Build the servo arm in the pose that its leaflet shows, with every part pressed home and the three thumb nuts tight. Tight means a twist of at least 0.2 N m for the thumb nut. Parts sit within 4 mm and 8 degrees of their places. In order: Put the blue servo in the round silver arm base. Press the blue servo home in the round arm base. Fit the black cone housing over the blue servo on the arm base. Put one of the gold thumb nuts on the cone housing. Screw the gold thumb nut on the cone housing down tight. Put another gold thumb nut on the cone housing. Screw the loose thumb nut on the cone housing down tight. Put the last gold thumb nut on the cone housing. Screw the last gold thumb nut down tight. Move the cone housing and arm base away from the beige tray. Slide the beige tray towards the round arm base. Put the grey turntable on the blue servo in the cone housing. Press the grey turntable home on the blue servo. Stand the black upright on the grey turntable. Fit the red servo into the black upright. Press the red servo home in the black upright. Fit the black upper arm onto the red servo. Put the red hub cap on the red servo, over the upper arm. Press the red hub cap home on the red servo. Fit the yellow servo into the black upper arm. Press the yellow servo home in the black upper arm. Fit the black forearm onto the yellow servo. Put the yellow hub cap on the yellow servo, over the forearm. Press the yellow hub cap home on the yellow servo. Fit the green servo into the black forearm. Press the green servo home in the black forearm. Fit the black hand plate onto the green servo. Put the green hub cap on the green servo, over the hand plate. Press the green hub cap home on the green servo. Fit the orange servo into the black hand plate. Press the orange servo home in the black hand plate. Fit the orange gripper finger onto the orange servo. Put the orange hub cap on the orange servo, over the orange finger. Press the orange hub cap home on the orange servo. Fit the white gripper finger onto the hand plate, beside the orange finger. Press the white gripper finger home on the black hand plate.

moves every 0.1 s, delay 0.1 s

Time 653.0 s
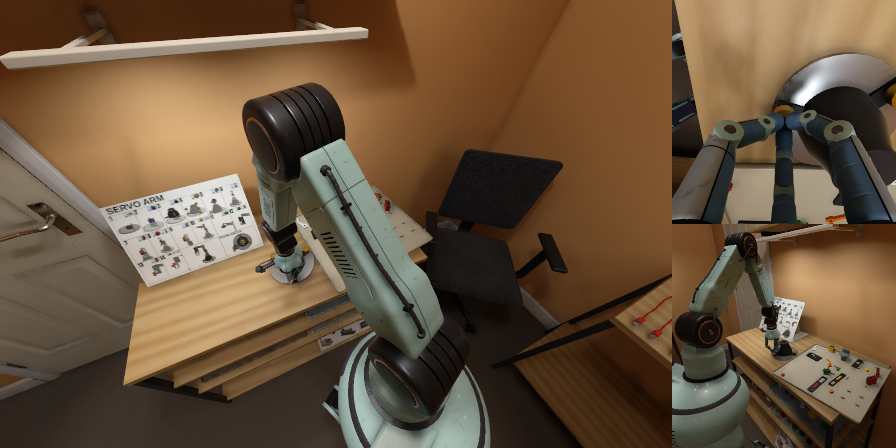C547 R456674348500600500506500600003t500491646i509506646m491505646e480533320 E452548

R499498500500471500500
R500497500501453499500
R500498500501450500500
R500500500500449500500t500501500
R500503500500456499500
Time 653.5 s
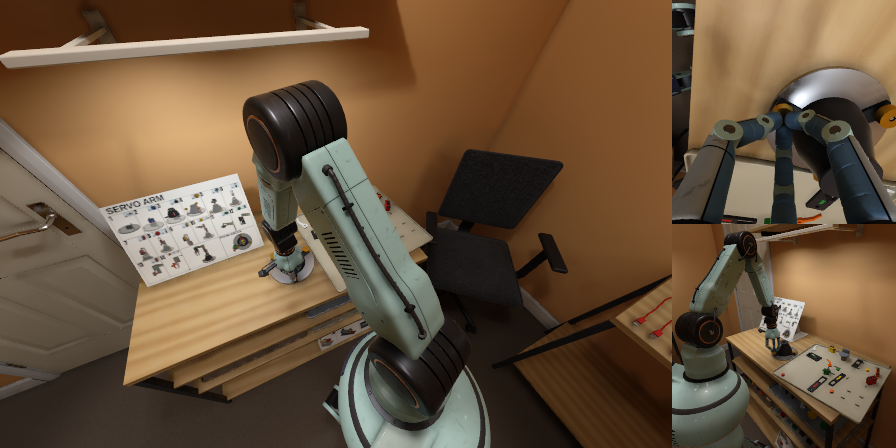C547 R456673348500600500465499594004t500489647i509505647m491505647e480532320 E452548

R500506500500492500500
R500507500500531500500
R500508500500548500500i500501500
R500508500500551500500
R500507500499552501500t500499500
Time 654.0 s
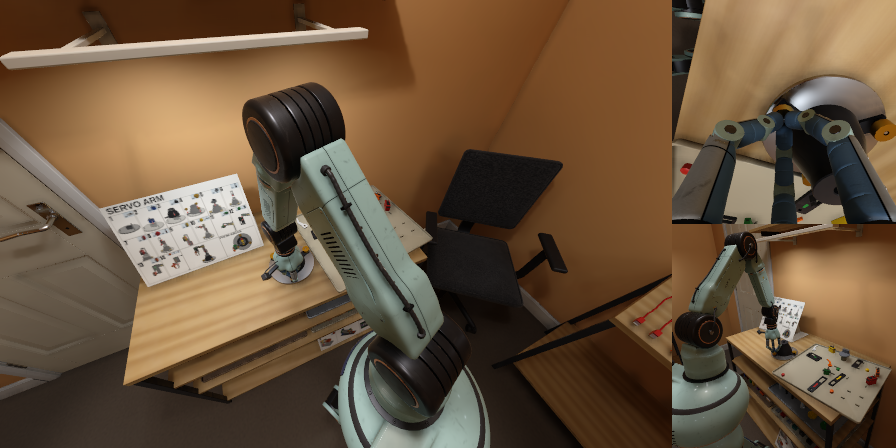C547 R455674348500600501468499595003t500491646i509504647m492505647e479533320 E452548

R499504500499544501500i499501500
R499501500500510500500
R499498500501471500500i499502500
R500497500500454500500i500501500
R500498500500450499500i501500500
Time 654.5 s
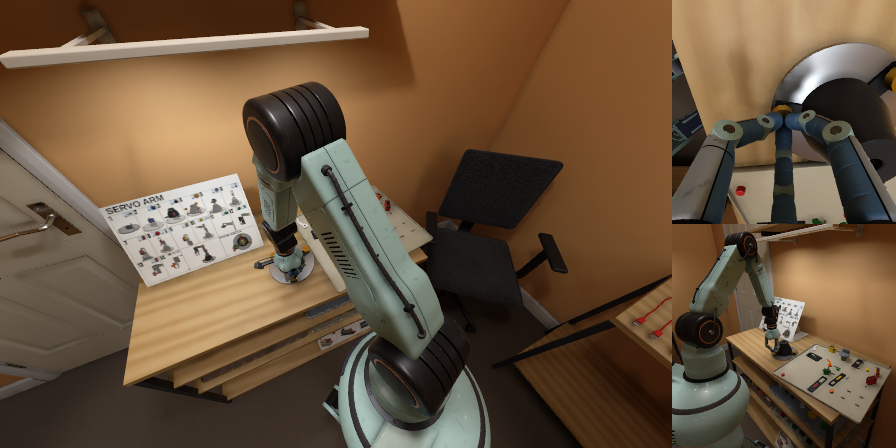C547 R456674348500600500501500600004t500490646i508505646m491505647e480533320 E452548

R500501500500450499500
R500503499500456500500i500499500
R500505500500492500500
R500507500500531500500
R500507500500548500500
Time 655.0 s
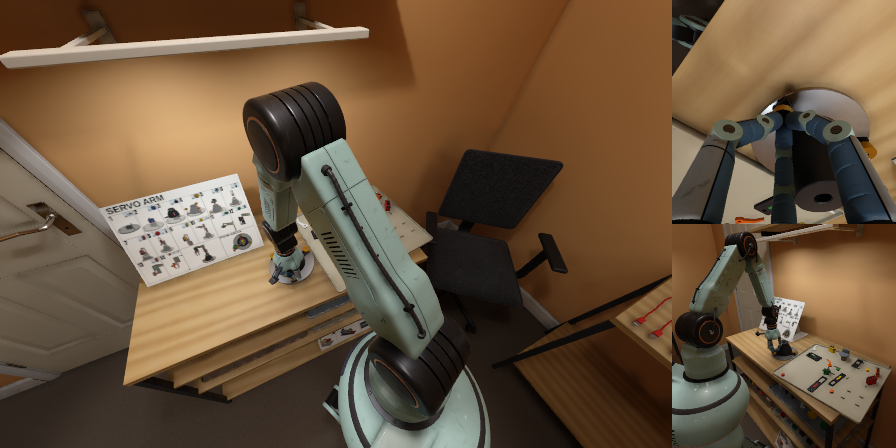C547 R455674348500600500438500578004t500490646i509505646m492505647e480533320 E452548

R500508500500552501500m499500500
R500506499500552501500
R500504500499544500500t500500501
R499501500499509500500
R499498500500471500500t500500501i500500501
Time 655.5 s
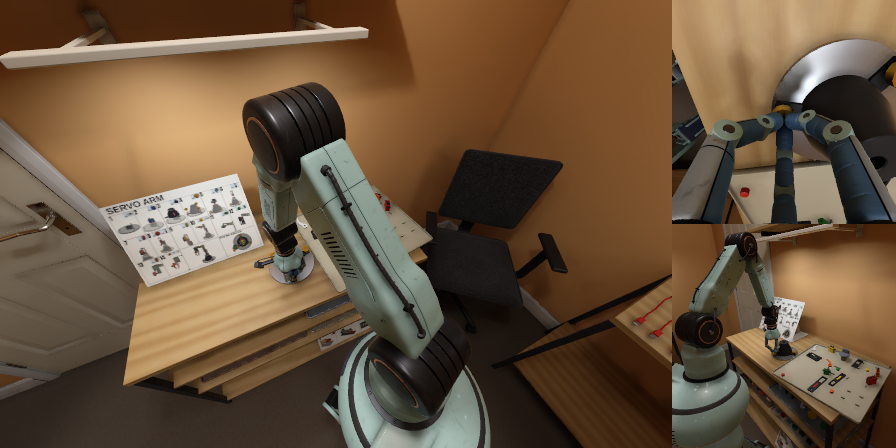C547 R456674348500600500521500598004t500490646i509505646m492505646e480533320 E452548

R500497500501453500500
R501497500501450500500
R500500500500450499500
R500503500500456499500i500500499
R500506500500493500500
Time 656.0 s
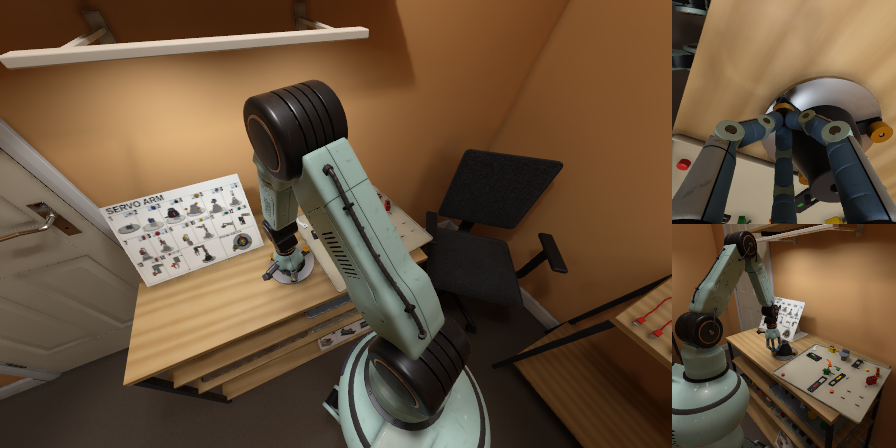C547 R456674348500600500447500585004t500490647i509505647m491505646e480532320 E452548

R500507500500531500500
R499507500500548500500t500499500
R499507500500551501500
R499506501500551501500t500498501i500500501
R499504501500546501500
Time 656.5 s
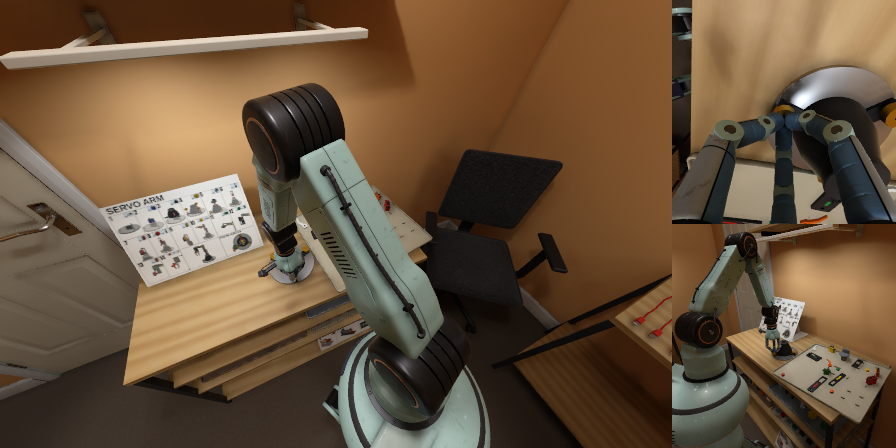C547 R456675348500600500486500599003t500491646i509505646m491505646e480533321 E452548

R499500500500510500500m500500501
R499497500500471500500t500498501
R499497500500453500500
R500498500501450500500t500501500
R500502500501449499500t500501500
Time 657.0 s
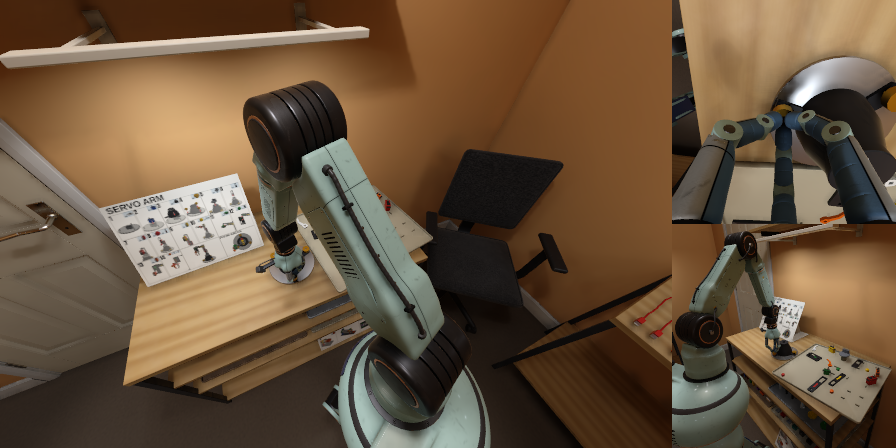C547 R456674348500600500483500599004t500489647i508505647m491505647e480532320 E452548

R500505500500453499500
R500504501500471500500
R500502501500490500500
Ri501500500
Rm500501500
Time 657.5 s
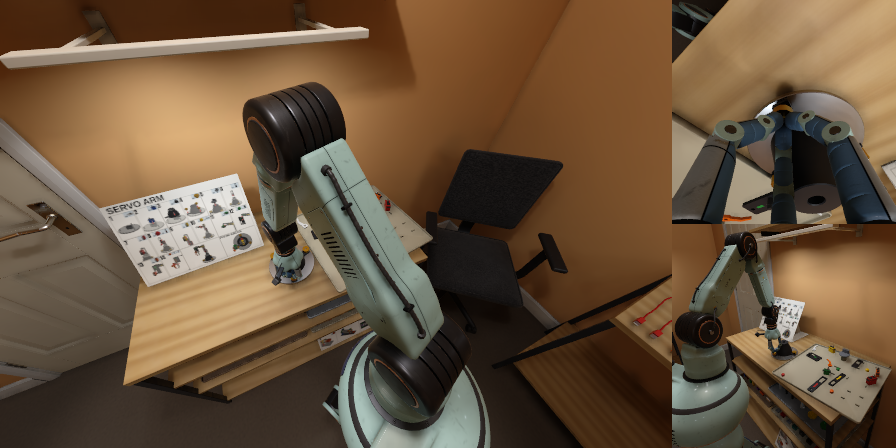C547 R455674348500600500427500568003t500490647i508505647m491504647e480533320 E452548

R501503500500504500500
R501504500500522500500t500499500
R500506500500541500500
R500507500500550500500
R500507500500551501500
